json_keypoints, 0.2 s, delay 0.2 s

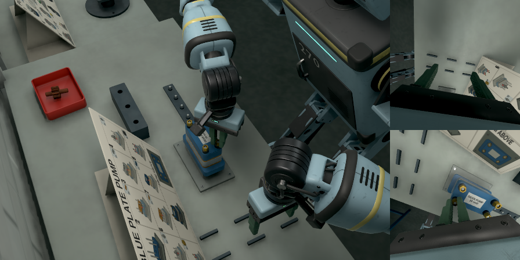R 460 62 146, 0 1 -100, 64 -77 -1, 12. L 473 324 198, 0 0 -100, 100 1 0, 78. Base. Camera 775 598 992, -26 -55 -79, -90 44 -1
{"right": {"points": [459.9, 60.9, 266.0, 449.6, 74.2, 146.1, 470.1, 49.3, 145.9]}, "left": {"points": [473.6, 324.1, 317.7, 522.3, 324.9, 197.5, 424.3, 323.8, 197.8]}, "base": [0.0, 0.0, 0.000]}

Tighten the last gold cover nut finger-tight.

{"right": {"points": [459.1, 60.0, 264.9, 461.1, 69.9, 144.9, 456.2, 50.2, 144.9]}, "left": {"points": [473.3, 323.6, 317.8, 522.0, 324.4, 197.7, 424.0, 323.4, 198.0]}}
